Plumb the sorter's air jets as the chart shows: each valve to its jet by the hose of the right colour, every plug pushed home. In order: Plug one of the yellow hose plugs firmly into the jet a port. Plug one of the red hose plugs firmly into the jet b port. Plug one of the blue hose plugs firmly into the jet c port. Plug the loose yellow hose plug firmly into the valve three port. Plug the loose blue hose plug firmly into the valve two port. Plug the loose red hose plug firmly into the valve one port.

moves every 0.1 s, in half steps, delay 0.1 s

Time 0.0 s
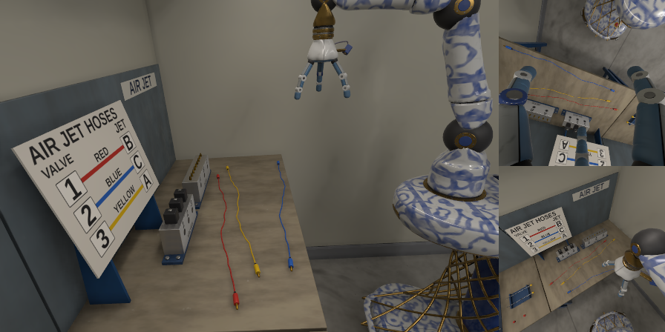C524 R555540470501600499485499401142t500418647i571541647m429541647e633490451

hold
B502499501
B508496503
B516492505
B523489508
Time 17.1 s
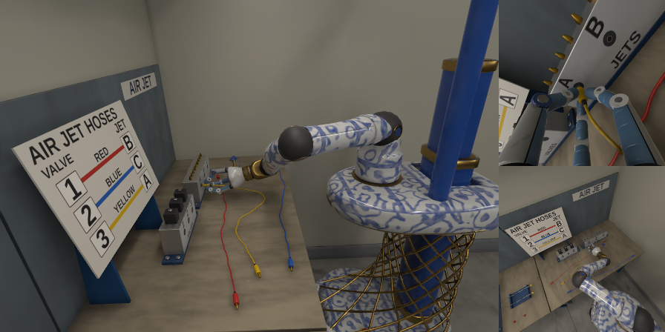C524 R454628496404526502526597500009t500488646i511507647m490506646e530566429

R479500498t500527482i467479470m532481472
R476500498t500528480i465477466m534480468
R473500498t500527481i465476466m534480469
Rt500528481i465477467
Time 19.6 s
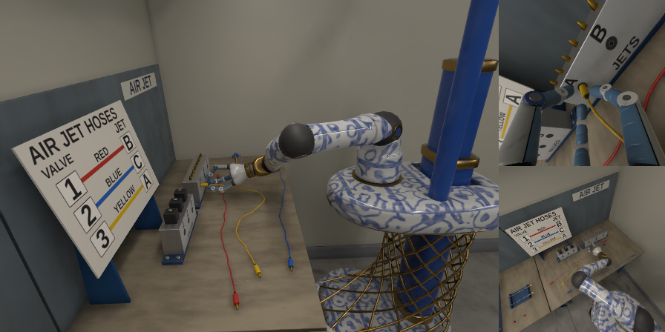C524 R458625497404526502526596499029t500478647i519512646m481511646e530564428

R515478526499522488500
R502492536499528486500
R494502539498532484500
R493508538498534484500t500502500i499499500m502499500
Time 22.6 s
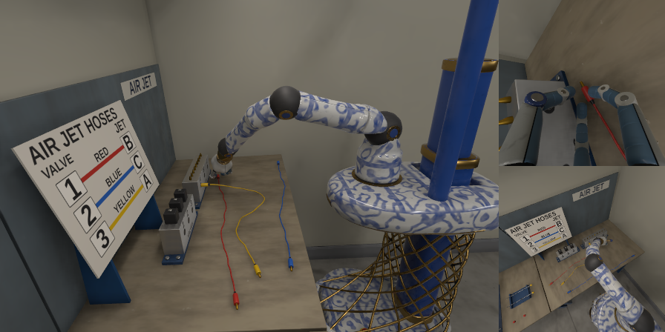C524 R459636539473571565528571435024t500480646i517510646m483510646e526544455

R498514501
R503506500498502501500
R504502499498506501500
R507500500500510500500
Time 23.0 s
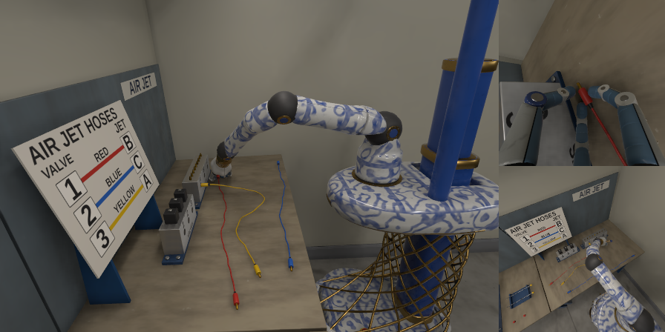C524 R458640540473571565527571434024t500480646i517510646m483510646e525547456

R512500499500512500500
R514500499500514500500
R513500500500516500500
R510500500500514500500
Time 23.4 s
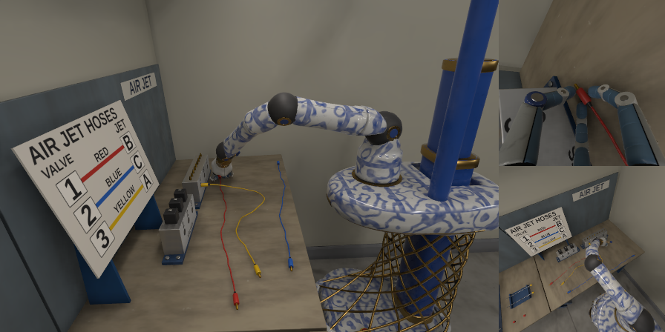C524 R461640540479571567521570432024t500480646i517510646m483510646e525548454

R508500501500510500500
R506500501
hold
hold
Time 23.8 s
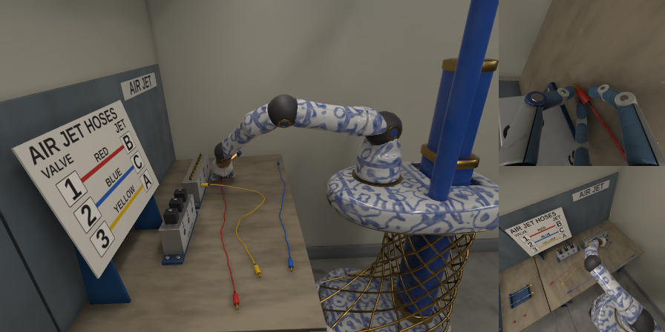C524 R463640540484571569515571431023t500480646i517509646m483509646e525549454

R497502500500510500500m500501500
R494504502500518500500i501501501
R496510501e491528502
R498516501m499502501
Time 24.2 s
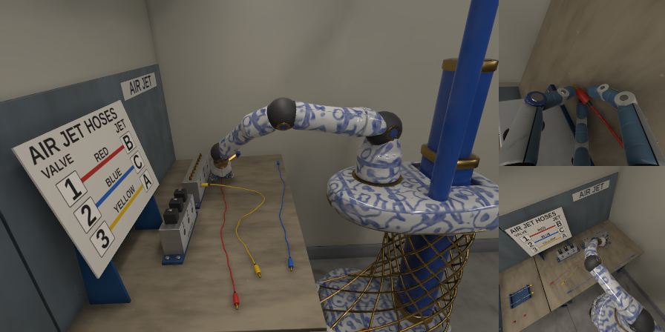C524 R462640540489571570510571430023t500480646i517508646m484509646e524551455

R501520502i500504501
R500522503i501506501m498505502
Ri501507502m497507503
Ri502509503m496509504
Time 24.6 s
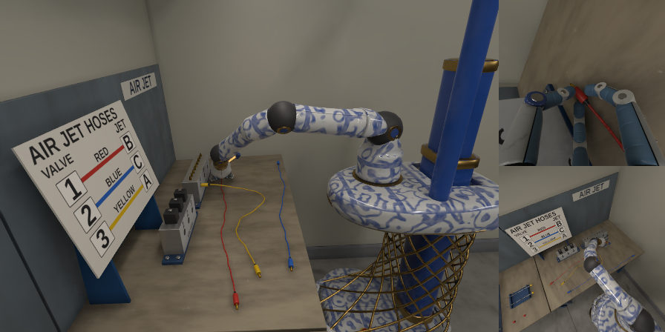C524 R462641539489571570510571430020t500480646i518502645m484503644e524554454

Ri502510503m495510504
Ri502512504m495511505
Ri502513504m494512505
R500520507i502514504m494513505
R500524507t500502500i498511503m499510504
Rt500504500i495506502m502505502
Rt500504500i495506502m503505502
Rt500502500i495506502m504505502
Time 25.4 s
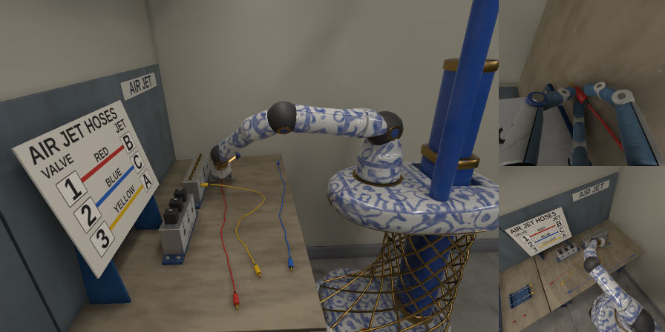C524 R462641539489571570510571430018t500482646i517501645m485502644e523554454

R500520507t500499500i495506502m498508503
Rt500501500i499508502m500508502
Rt500505498i495506499m504505500
Rt500507497i493505498m506504499
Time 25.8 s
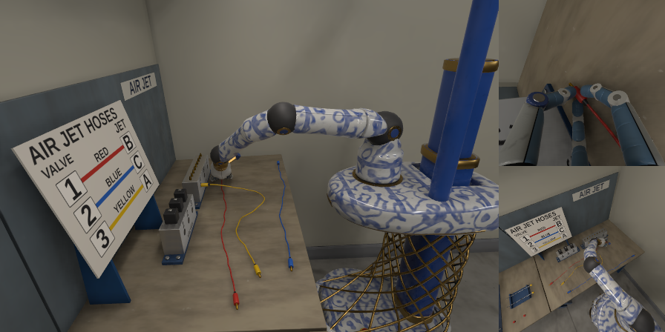C524 R462642539489570570510571430014t500481647i513499645m486500644e523554453

R500520507499502498500i493505499
Rt500506498
hold
R502518506
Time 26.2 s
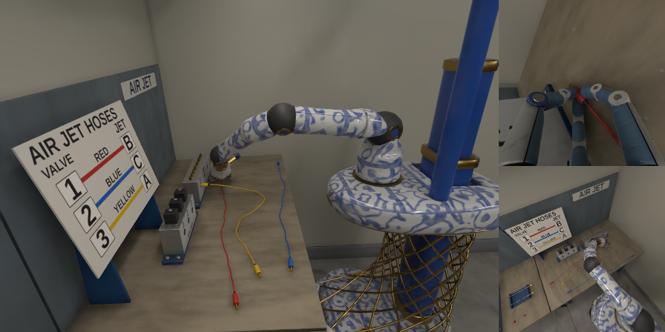C524 R462642539490570570509571430013t500482646i513499644m487500643e523555453

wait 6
R502516506
R502510506
R502498506499500498500
R501482504502496499500
R500468503504490499500i493500497m508500497
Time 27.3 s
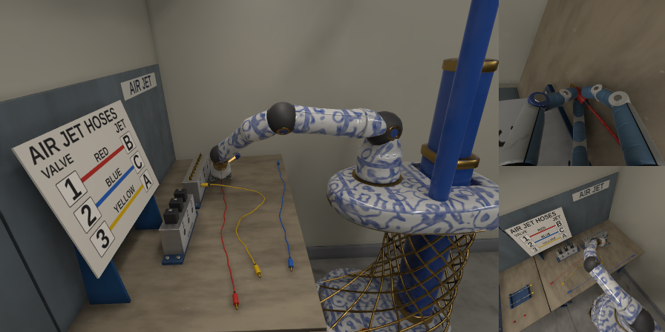C524 R462641540490570570510571430011t500486645i512503645m487503645e524553453

R496466498510480503500t500503499i492499496m509499497
R494474495512472503500t500503498i491498495m510498496
R494480492514468505500t500504498i490498495
R497486492515468506500i489498495m511497495
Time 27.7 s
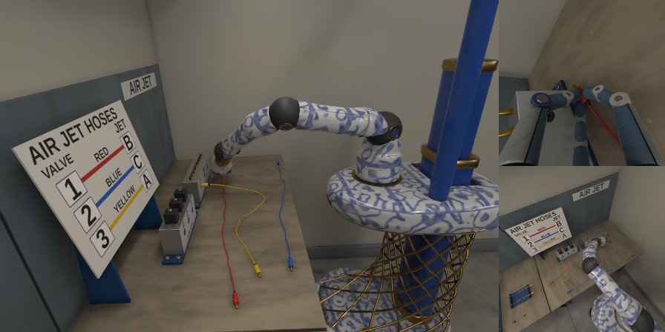C524 R461635540479566572518575437009t500489644i512503645m487504645e526549449

R497488492514468505500t500502500
R497490490512468506500t500501500
R500490487510468507500
R502492486509466506500
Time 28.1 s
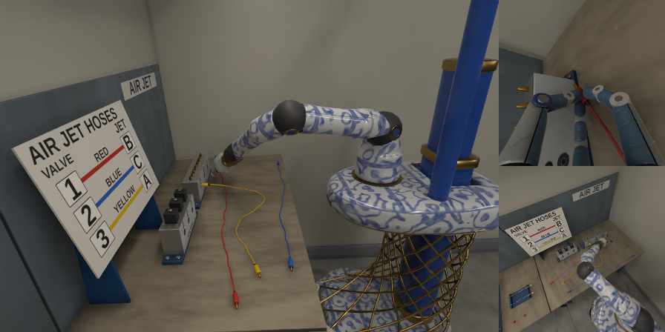C524 R459632538458557571529582450008t500490644i512503645m487504645e528551440

R502492486506464505500
R504492485504466505500
R507492482502466503500m511498495e500498503
R507492482501464502500e497490512
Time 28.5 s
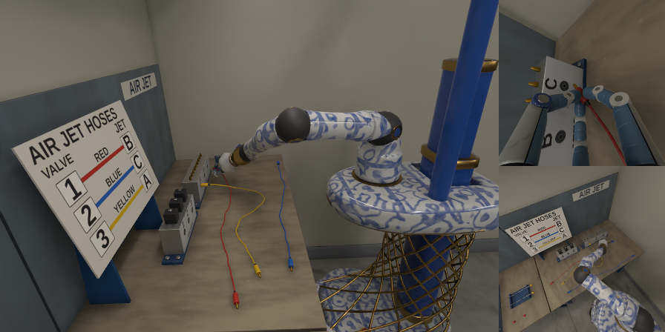C524 R459630534439552560537585463008t500490644i512503645m487504645e529555434

R508490484499464498500e496486518
R508490481498464497500i488498495e495482524
R510490480496466495500
R510490480497466492500
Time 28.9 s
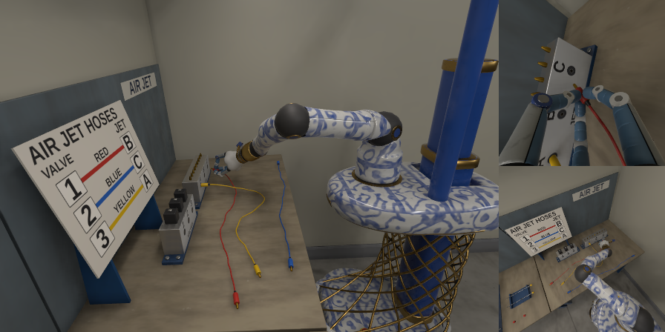C524 R461627529425553539547585476008t500490644i512503645m487504645e529550438

R508490481497464490500
R507490480496466488500i488498494
R507490480496466488500
R504492479496466488500m512498495
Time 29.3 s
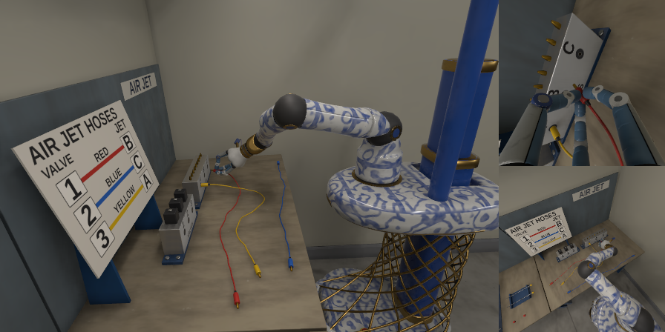C524 R462625524422559520557581486008t500490644i512503645m487504645e528546443

R501498484499472488500
R493500488500478490500
R487506492i488499494
R483510498499496498500m512498494
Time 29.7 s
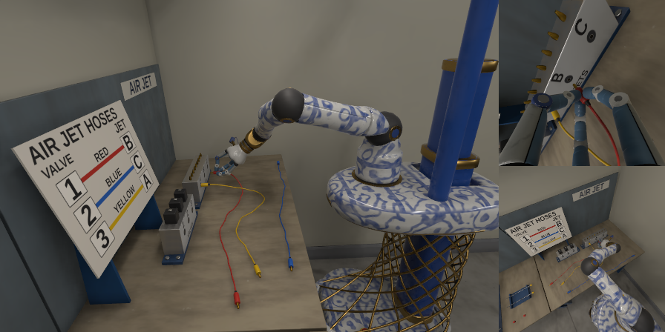C524 R462625519424565502565576499008t500490644i512503645m487504645e527544449

hold
Rt500500499
hold
Rt501500500
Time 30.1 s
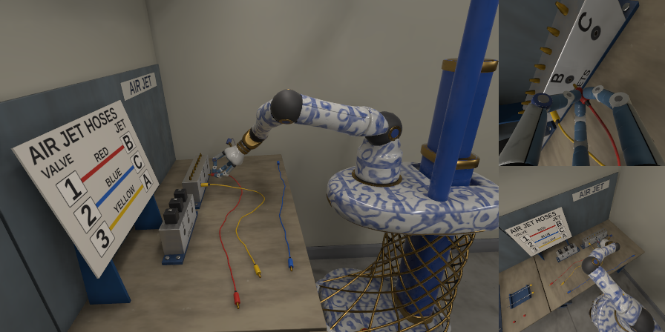C524 R460626519425566501566575499008t500490643i512504645m488504645e527545449

hold
hold
hold
R493500500t500502499i486497493m514498493
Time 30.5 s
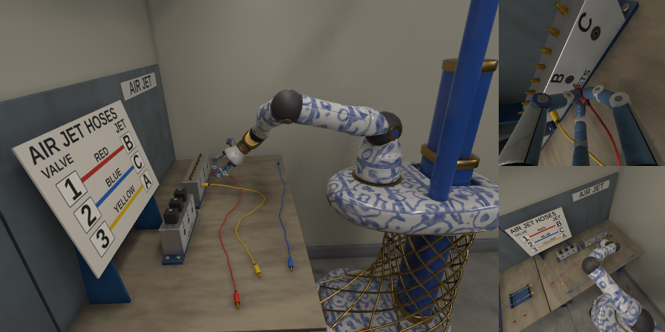C524 R460626519425566501566575499008t500490644i512504645m488504645e527545449

R487500500500498500500i485497492
R487502500m515497492
R487500500
R490500500
